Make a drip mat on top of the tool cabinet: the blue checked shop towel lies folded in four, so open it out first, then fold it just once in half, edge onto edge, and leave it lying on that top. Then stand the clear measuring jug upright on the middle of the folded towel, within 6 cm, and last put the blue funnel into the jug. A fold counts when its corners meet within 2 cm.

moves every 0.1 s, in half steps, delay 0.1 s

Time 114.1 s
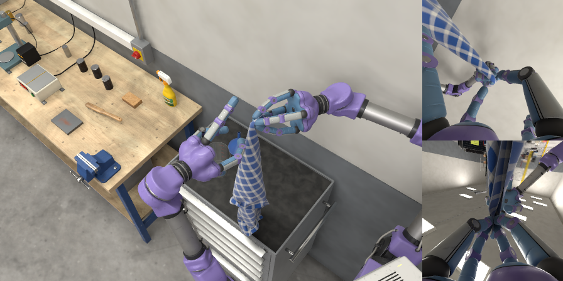C554 R521728429407489465534438429000t500491681i513502682m501510684r488498681 L500729416568520570429498570040t500530679i646500657m500471679r356500659

hold
hold
hold
hold
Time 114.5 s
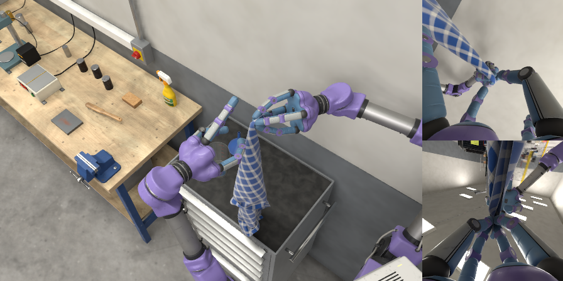C554 R521728429407489465534438429000t500491681i513502682m501510684r488498681 L500729416568520570429498570040t500530679i646500657m500471679r356500659

hold
hold
hold
hold
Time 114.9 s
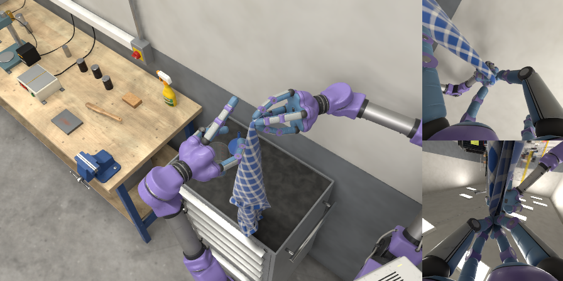C554 R521728429407489465534438429000t500491681i513502682m501510684r488498681 L500729416568520570429498570040t500530679i646500657m500471679r356500659

hold
hold
hold
hold
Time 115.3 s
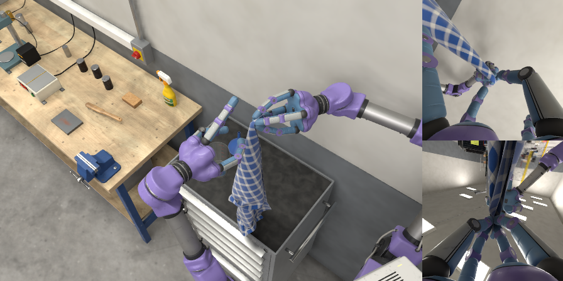C554 R521728429407489465534438429000t500491681i513502682m501510684r488498681 L500729416568520570429498570040t500530679i646500657m500471679r356500659

hold
hold
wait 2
L511504505497502501500
L521508512496506500500
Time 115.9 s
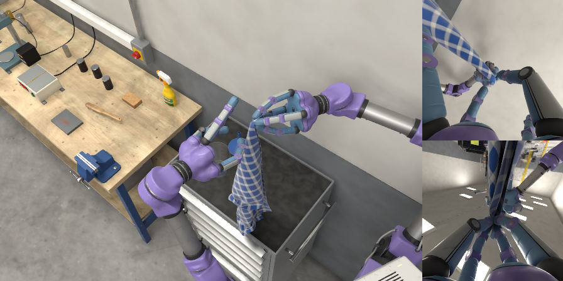C554 R521728429407489465534438429000t500491681i513502682m501510684r488498681 L500729416568520570429498570040t500530679i646500657m500471679r356500659

L529510518494508499500
L528510517494508499500
L527508514493506501500
L527510514493506501500
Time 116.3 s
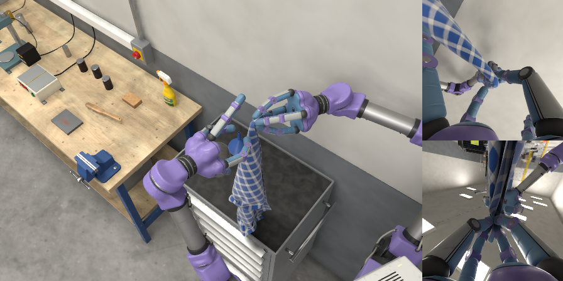C554 R521728429407489465534438429000t500491681i513502682m501510684r488498681 L505731419572523566432501573040t500530679i646500657m500471679r356500659

L528510515493506501500
L527510514496506500500
L527508514496506500500
L524510515495504502500
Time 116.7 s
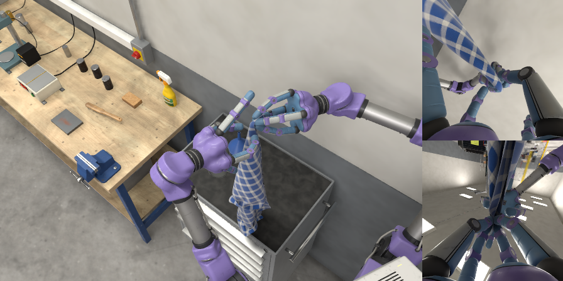C554 R521728429407489465534438429000t500491681i513502682m501510684r488498681 L511733422574526561436504576040t500530679i646500657m500471679r356500659

L514506508497502501500
hold
L498500499500500500500
hold
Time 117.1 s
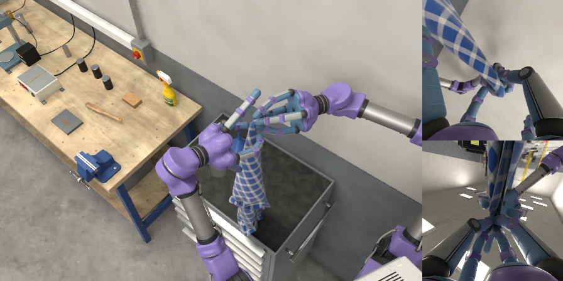C554 R521728429407489465534438429000t500491681i513502682m501510684r488498681 L514735424576528559437505578040t500530679i646500657m500471679r356500659

hold
hold
hold
hold
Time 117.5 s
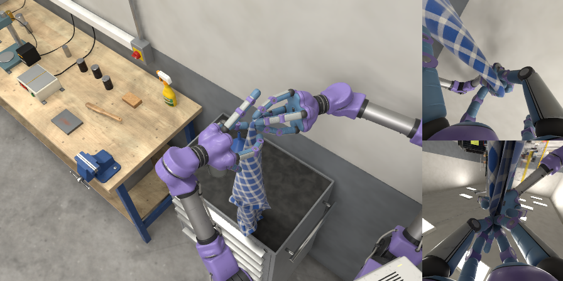C554 R521728429407489465534438429000t500491681i513502682m501510684r488498681 L514735424576528559437505578040t500530679i646500657m500471679r356500659

hold
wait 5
Lt500495500m500505500r498500498
hold
Lt500495500m500505500
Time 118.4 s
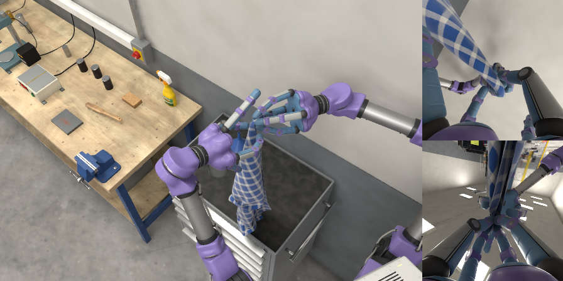C554 R521728429407489465534438429000t500491681i513502682m501510684r488498681 L514735424576528559437505578036t500527679i646500657m500472679r356500660

Lt500495500m500505500
Lt500495500m500505500
Lt500495500m500505500
Lt500495500m500506500
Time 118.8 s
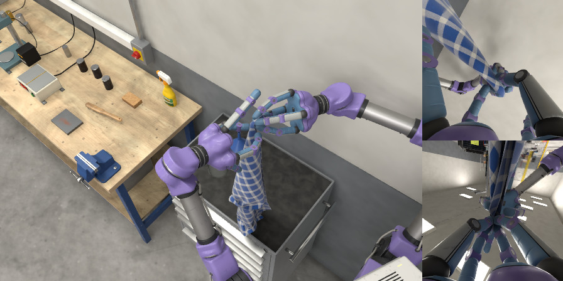C554 R521728429407489465534438429000t500491681i513502682m501510684r488498681 L514735424576528559437505578023t500521679i646500657m500478679r357500660

Lt500495500m500506500
Lt500494500m500506500
Lt500494500m500506500
Lt500494499m500506499
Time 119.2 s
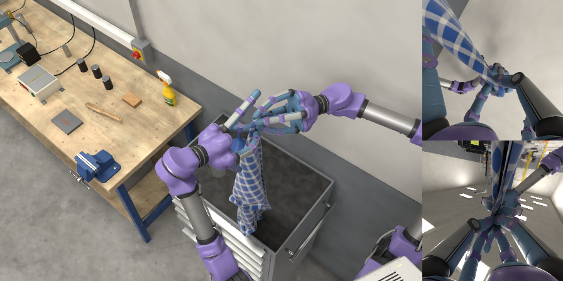C554 R521728429407489465534438429000t500491681i513502682m501510684r488498681 L514735424576528559437505578013t500516679i646500657m500484679r357500660

Lt500494499m500506499
Lt500494499m500506499
Lt500494499m500506499
Lt500498499m500508501
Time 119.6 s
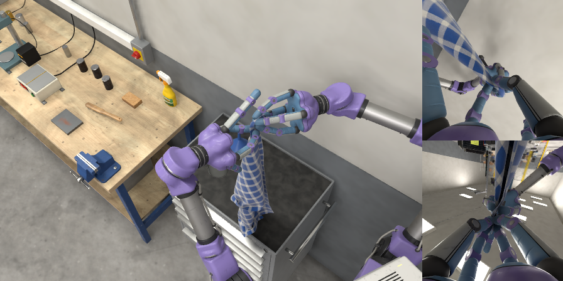C554 R521728429407489465534438429000t500491681i513502682m501510684r488498681 L514735424575528559437505578003t500511680i646500657m500489680r357500660

Lt500495498m500508500
Lt500489495i497500503m500513492r499500499
Lt500484492i493500506m500519486r503500502
Lt500481490i493500506m500523483r507500505
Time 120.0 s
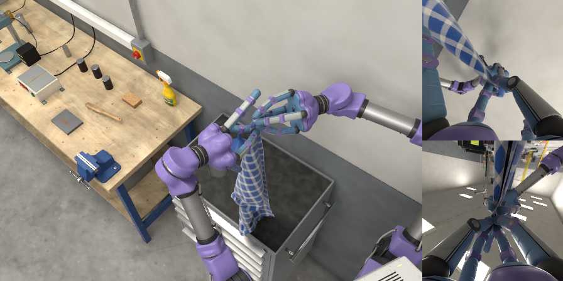C554 R521728429407489465534438429000t500491681i513502682m501510684r488498681 L514735424575528559437505578002t500511681i645500658m500490683r357500661

Li492500506r508500506
L503498499i492500506r505500504
Li492500506r502500501
Li492500505
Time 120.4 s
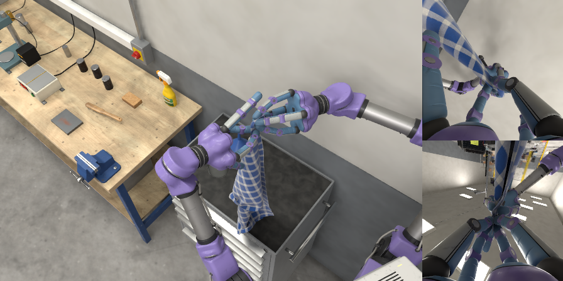C554 R521728429407489465534438429000t500491681i513503682m501510684r488498681 L514735424575528559437505577001t500508680i635500666m500488682r370500670

Li492500505r501500500
Li492500505r505500503
Li492500505r507500504
Li492500504r507500504
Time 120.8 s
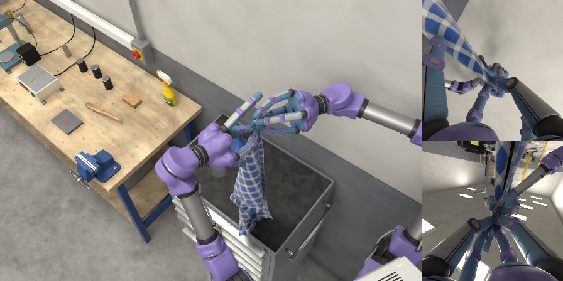C554 R521728429407489465534438429000t500491681i513503682m501510684r488498681 L514735424575528559437505577001t500508680i626500672m500488682r373500672

hold
Lr504500502
Li496500502
Lr503500501
Lr503500501
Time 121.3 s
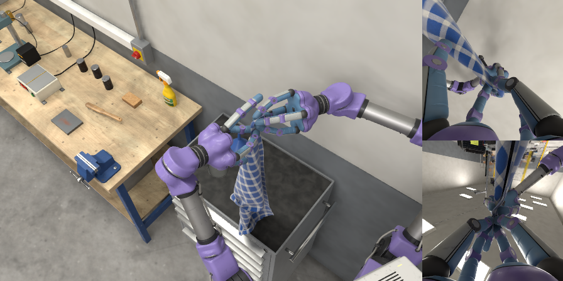C554 R521728429407489465534438429000t500491681i513503682m501510684r488498681 L514735424575528559437505577001t500508680i619500676m500488682r379500675

Lr503500501
Lr503500501
hold
hold
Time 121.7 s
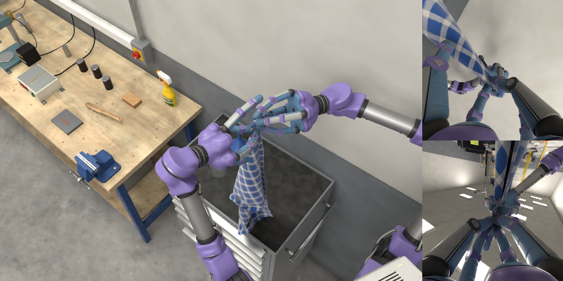C554 R521728429407489465534438429000t500491681i513503682m501510684r488498681 L514735424575528559437505577001t500508680i616500677m500488682r384500677

Rt500517490i476497485m499473485
Rt500510493i484497489m499482489r515502490
Rt500499496i496497494m499498494r503502495
Rt500488500i504497497m499510498r496502497
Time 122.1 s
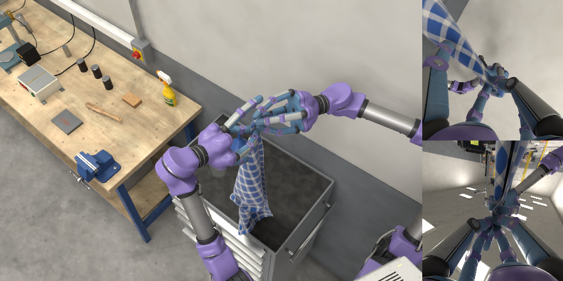C554 R521728429407489465534438429000t500491681i513503681m501511683r487498681 L514735424575528559437505577001t500508680i616500677m500488682r384500677

Rt500490499i505497498m499512498r494502499
Rt500492499i505497499m499508496r494502500
Rt500499499i504498500m500502498r497501501
Rt500501500
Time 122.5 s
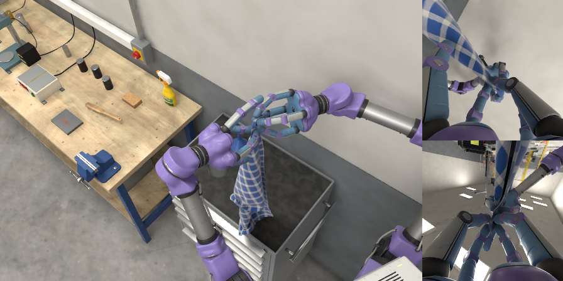C554 R521728429407489465534438429019t500480679i517500678m500520679r482500678 L514735424575528559437505578001t500508680i616500677m500487682r384500677

Rt500501500i501499500m500498500r502500500 Lt500489493i499500500m500520488r501500500
Rt500506497i492500497m500491496r509500496 Lt500492495m500516491
Rt500510495i486500493m500485492r515500492 Li501500499r499500499
Rt500509495i486500493r514500492 Li503500499r497500499
Rt500506497i490499495m499491495r509501495 Lt500491496
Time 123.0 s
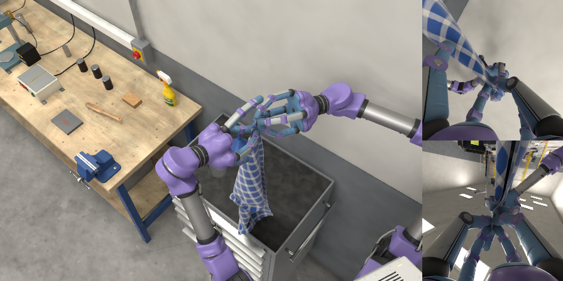C554 R521728429407489465534438429006t500486676i513501676m501512676r489499676 L514735424575528559437505578001t500508680i615500677m500488682r385500677

Rt500503498i493499496m499495497r505501497 Li502500499
Rt500502499i494499497m499496498r504501498
Rt500501500i496499499m499497499r503501499 Lt500491495i499500500m500517491r501500501
Rm499497499r502501499 Lt500491495m500518491
Ri497499499m499498499r502501499 Li498500501r502500501
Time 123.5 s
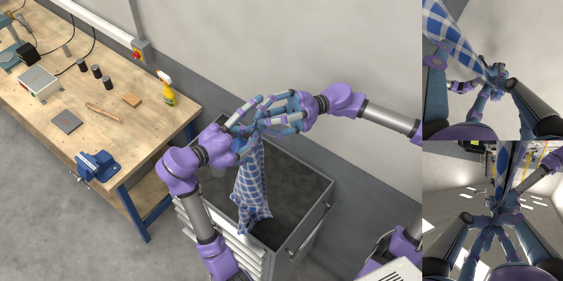C554 R521728429407489465534438429008t500486677i513501676m501513676r488499676 L514735424575528559437505578001t500508680i617500676m500487682r382500676

Rt500501500i498499500m499499500r501501500 Lt500490495m500519490
Rt500501500i499499500m499500500r500501500 Lt500490494
R507500503502498501500t500499500i500499500m499501501r499501501 Lt500489494
R524500511510492502500r499501501 Lm500520490
R536502516515486500500t500499500i501498500m499501500r498501501 Lm500520489
R542506519517486501500t500493501i508499501m499507501r492501501
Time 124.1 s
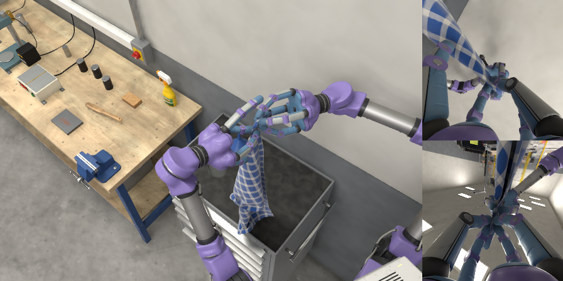C554 R523728430408489463536441428011t500484678i514501677m501515678r487499677 L514735424576528559437505578001t500508680i616500677m500487683r384500677

R537514515518486499500t500487501i515500501m500514501r484500501 Lt500488493m500521488
R534524511520486494500t500485501i517500502m500516502r483500502
R530534511523486488500m500512501r487500501 Lt500487493
R526540510525486487500i507500501 Lm500522488
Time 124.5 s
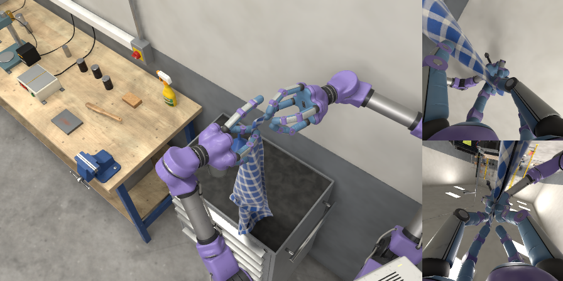C554 R532731433412496453543450425033t500473679i525500678m500526678r475500678 L514735424575528559437505578001t500508680i616500677m500488683r384500677

R525546509528486486500
R525550509528486486500 Lt500487492m500523487
R523552508525486487500 Lt500486492
R519556506525484487500 Lm500524487
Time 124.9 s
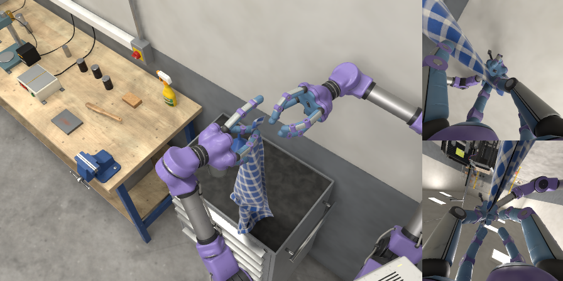C554 R537742435417513445546461420044t500468679i532500679m500532679r468500679 L514735424576528559437505578001t500508681i616500677m500488683r384500677

R515558505526484490500
R511560505525482494500 Lm500524486
R509560504523480497500 Lt500485491m500524486
R505558504522480499500 Lm500525486
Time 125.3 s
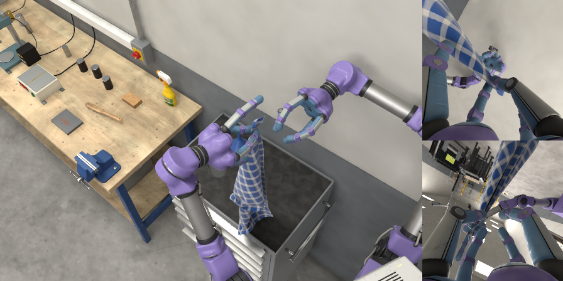C554 R541754436425528440553473420045t500468679i532500679m500532679r468500679 L514735424576528559437505578001t500509681i616500677m500488683r384500677

R502556501522480501500 Lt500484491m500525485
R502558501521478503500
R501558503521478507500 Lm500526485
R500558504520478509500 Lt500483490
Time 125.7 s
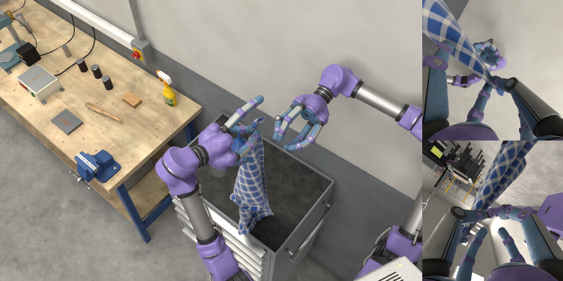C554 R543767436434537435565486426045t500468679i532500679m500532679r468500679 L514735424576528559437505578001t500509681i616500677m500488683r384500677

R501558503520478509500 Lm500527484
R501560503519476511500
R501562503518476513500
R499562502518476513500
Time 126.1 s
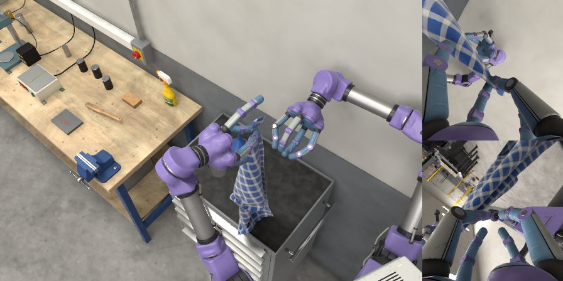C554 R543780437442542430577501437045t500468679i532500679m500532679r468500679 L514735424575528559437505578001t500509681i616500677m500488683r384500677

R500564500518476513500
R497566501518476515500
R497568503517476516500
R497568503516476518500
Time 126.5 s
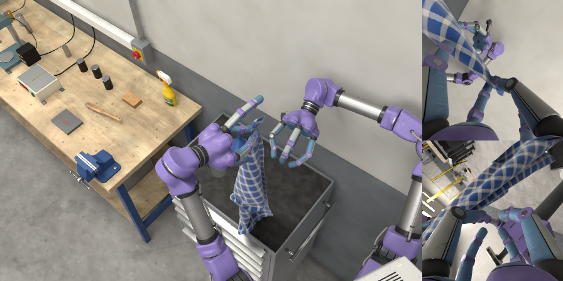C554 R543793437450546426586518452045t500468679i532500679m500532679r468500679 L514735424575528559437505578001t500509681i616500677m500488683r384500677

R496568500516478518500
R495570502514478517500
R497570503513480519500
R495570502511480518500
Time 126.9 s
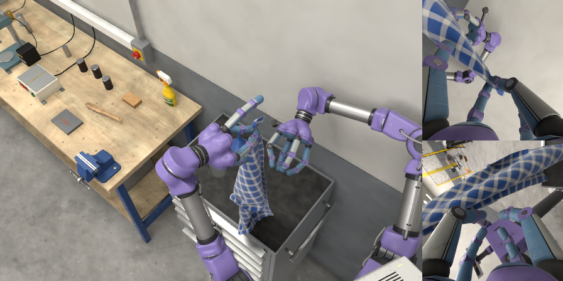C554 R543808437457547423589534470045t500468679i532500679m500532679r468500679 L514735424575528559437505578001t500509681i616500677m500488683r384500677

R497566501511482518500
R496562500510484516500
R497554501509488513500
R497540501507492510500
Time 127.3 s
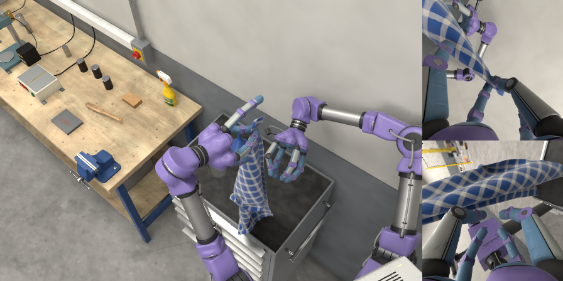C554 R542822437461548421587548486045t500468679i532500679m500532679r468500679 L514735424575528559437505578001t500509681i616500677m500488683r384500677

R497524501504494506500
hold
R500502500
hold
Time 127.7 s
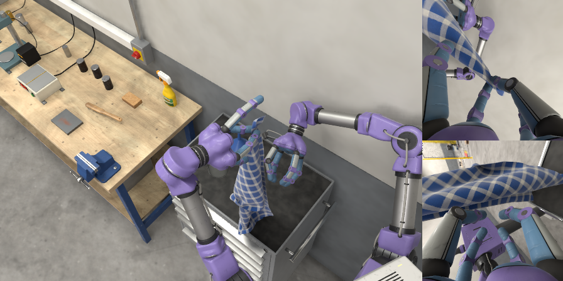C554 R541828438462548421585553491045t500468679i532500679m500532679r468500679 L514735424576528559437505578001t500509681i616500677m500488683r384500677

hold
hold
hold
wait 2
R500502500495502498500t500493500i507500500m500507500r493500500
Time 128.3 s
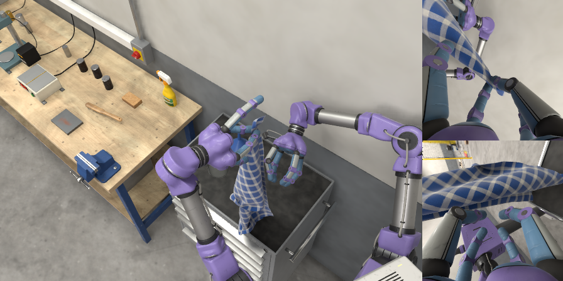C554 R542828438462548421585552491045t500468679i532500679m500532679r468500679 L514735424576528559437505578001t500509681i616500677m500488683r384500677

R500506500488504492500t500492500m500508500r492500500
R502510501482506485500t500494500
R503510499478506481500i503500500m500503500r497500500
R503512499475506478500
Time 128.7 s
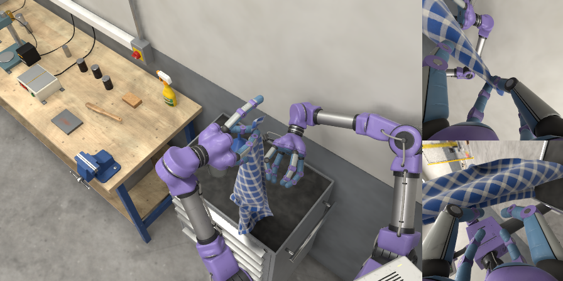C554 R542829438463543418588545484059t500461679i539500679m500539679r461500679 L514735424575528559437505578001t500509681i616500677m500488683r384500677

R501514498473508477500
R500514500473508477500
R503512499473506477500
R503512499473504477500
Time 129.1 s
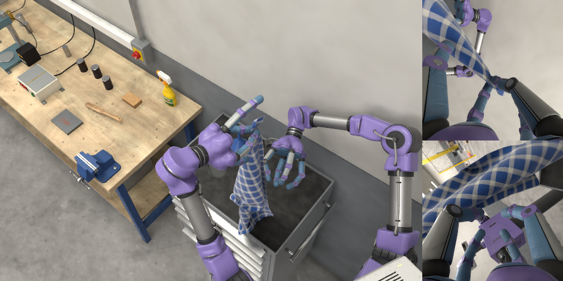C554 R542832437465533412593525472059t500461679i539500679m500540679r460500679 L514735424575528559437505578001t500509681i616500677m500488683r384500677

R503512499474504475500
R503512499474504475500
R501514498474504475500
R501514498476504476500
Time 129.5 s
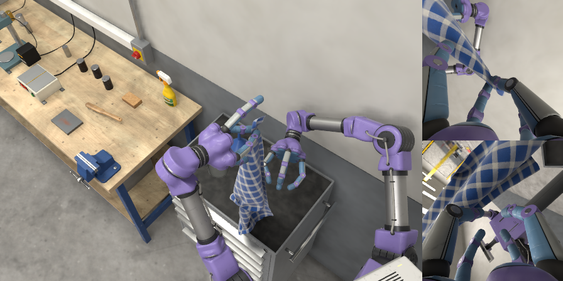C554 R543834437467522408594502466059t500461679i539500679m500540679r460500679 L514735424575528559437505578001t500509681i616500677m500488683r384500677

R503512499477502474500
R503512497477500474500
R501514498477500474500
R501512498477502474500
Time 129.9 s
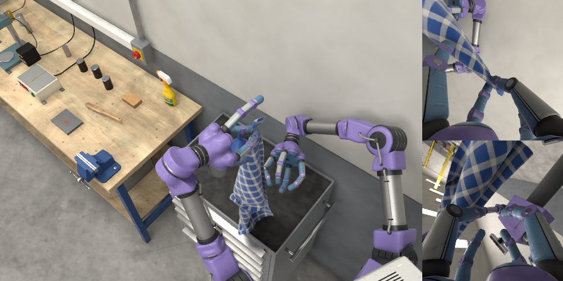C554 R543836436469512406592478467059t500461679i539500679m500540679r460500679 L514735424575528559437505578001t500509681i616500677m500488683r384500677

R503512499477502472500
R503512499477500474500
R501512498477500474500
R499512497477500474500
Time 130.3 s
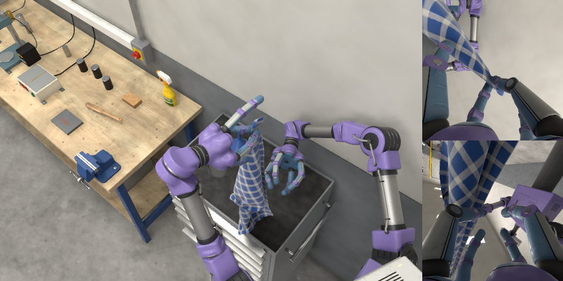C554 R544838436469502405585455472059t500461679i539500679m500540679r460500679 L514735424575528559437505578001t500509681i616500677m500488683r384500677

R501512498477500474500
R500512500477500474500
R500512500474500475500
R500512500474500475500
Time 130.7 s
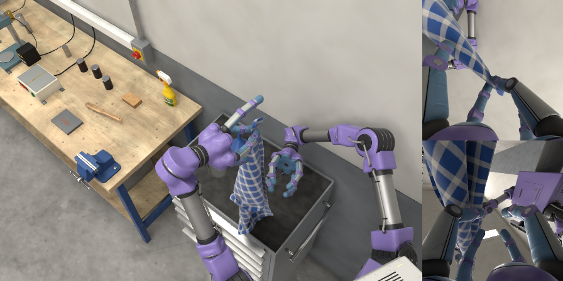C554 R544840436468491406574435481059t500461679i539500679m500540679r460500679 L514735424575528559437505578001t500509681i616500677m500488683r384500677

R500512500476500476500
R501510498476500476500
R501510498475500478500
R501512498475500478500
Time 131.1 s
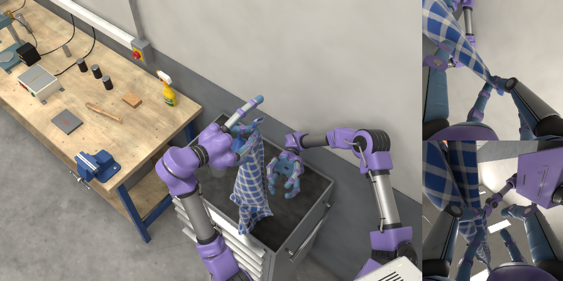C554 R544842436466480408561421495059t500461679i539500679m500540679r460500679 L514735424576528559437505578001t500509681i616500677m500488683r384500677

R500512500476500476500
R501512498478498477500
R501510498477498479500
R498512499478498481500
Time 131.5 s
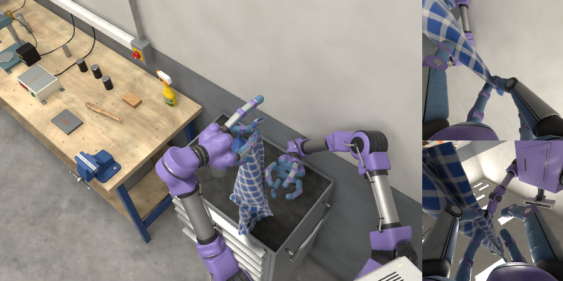C554 R544845436462470412546412510059t500461679i539500679m500540679r460500679 L514735424576528559437505578001t500509681i616500677m500488683r384500677

R498512499478498481500
R501510498480496482500
R501508498483496484500
R500508500488498488500
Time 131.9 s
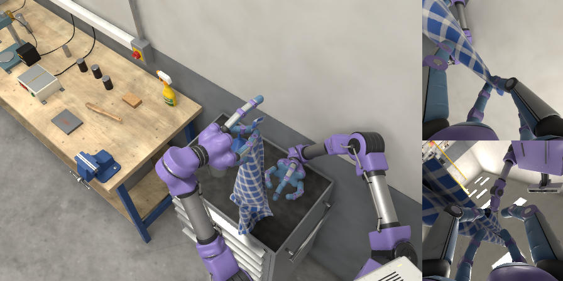C554 R543847436459463417533409525059t500461679i539500679m500540679r460500679 L514735424576528559437505578001t500509681i616500677m500488683r384500677

R500506500491498491500
hold
hold
hold
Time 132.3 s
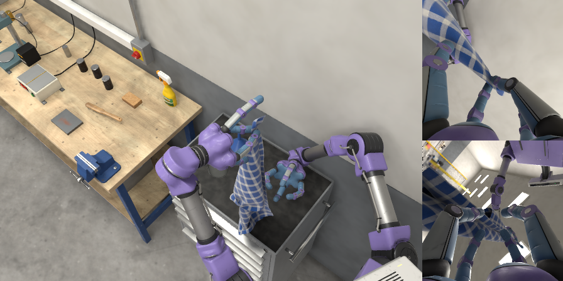C554 R543847436458460418528409530059t500461679i539500679m500540679r460500679 L514735424576528559437505578001t500509681i616500677m500488683r384500677

hold
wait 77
L493500506
L486500511
L483500512501498498500
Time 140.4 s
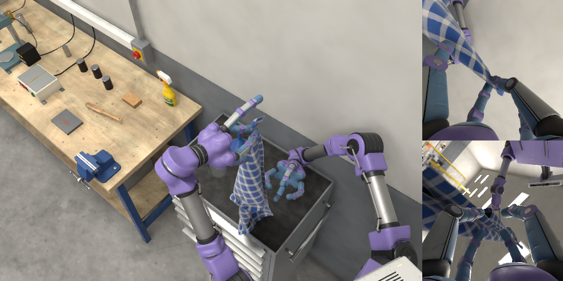C554 R543847436458460418528409530059t500461679i539500679m500540679r460500679 L513735424576528559437505578001t500509681i616500677m500488683r384500677

L483500512501496498500
L483502514501496498500
L484500515
L484500515503496499500
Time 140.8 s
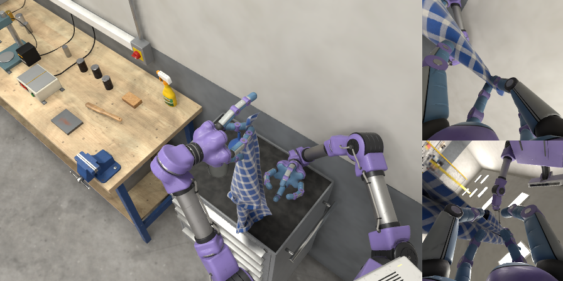C554 R543847436458460418528409530059t500461679i539500679m500540679r460500679 L510735427575527560436506577001t500509681i616500677m500488683r384500677

L485498513503496499500
L483500514503496499500
L485498513503496499500
L491500509
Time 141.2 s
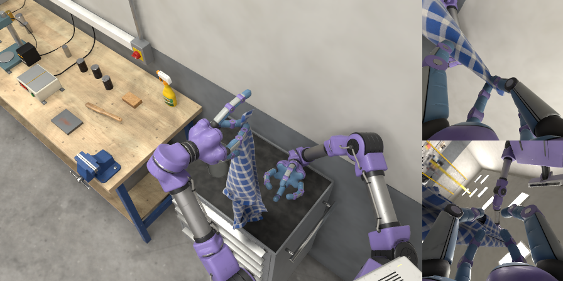C554 R543847436458460418528409530059t500461679i539500679m500540679r460500679 L507735430574525562435505575001t500509681i616500677m500489683r384500677

hold
hold
hold
hold
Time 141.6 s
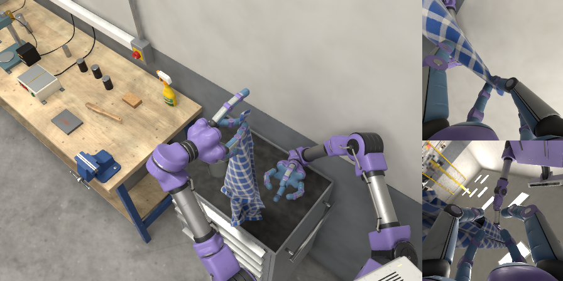C554 R543847436458460418528409530059t500461679i539500679m500540679r460500679 L506735431573525563434505575001t500509681i616500677m500489683r384500677

hold
hold
Rt500499500i501500500m500501500r499500500
Rt500490503i516500504m500510503r485500504
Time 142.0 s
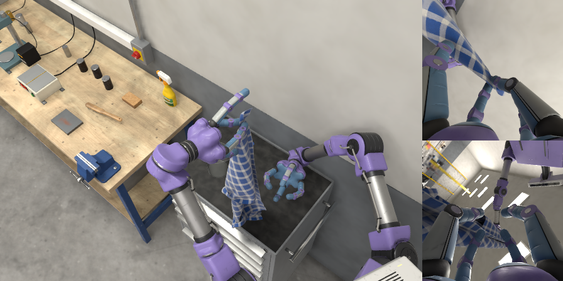C554 R543847436458460418528409530059t500461679i539500679m500540679r460500679 L506735431573525563434505575001t500509681i616500677m500489683r384500677

Rt500467506i548500505m500533506r452500506
Rt500449504i580500494m500555503r420500494
Rt500447498i586500477m500558497r414500477
Rt500462494i560500474m500541494r440500475
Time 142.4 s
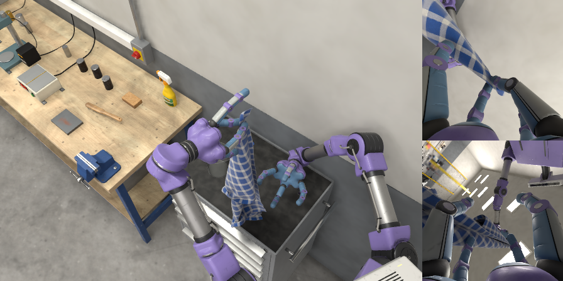C554 R543847436458460418528409530141t500419685i599500683m500580685r401500683 L506735431573525563434505575001t500509681i616500677m500489683r384500677

Rt500479495r470500482
Rt500491497i512500491r488500490
Rm500502499
Ri503500498r495500496
